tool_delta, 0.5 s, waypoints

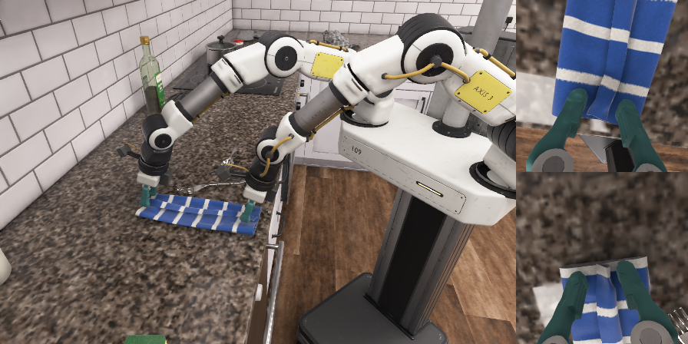R -276 523 664, -30 95 4, 11 0 99, 30. L -21 522 607, -28 96 6, 23 0 97, 30. Camera 557, 0 56 83, 100 0 0

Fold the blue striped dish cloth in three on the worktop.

R498469487492498504500 L510479491492501499500
